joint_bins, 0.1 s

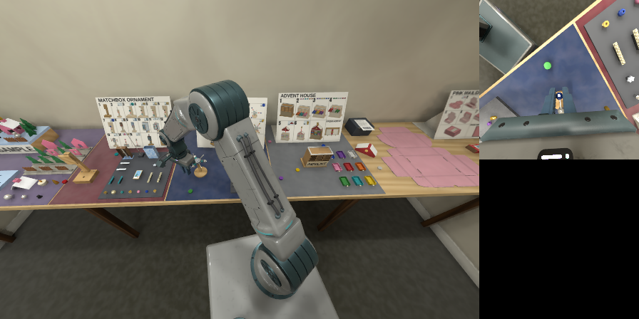R joints -26 35 9 99 -7 46 -102, 506 285 103, 0 0 -100, 65 76 0, 13. Torso joints 504. Base. Camera 1 134 712, 65 -14 -75, -21 -98 0

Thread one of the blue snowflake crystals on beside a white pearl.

128 128 128 128 128 128 128 22 128 128 128 128
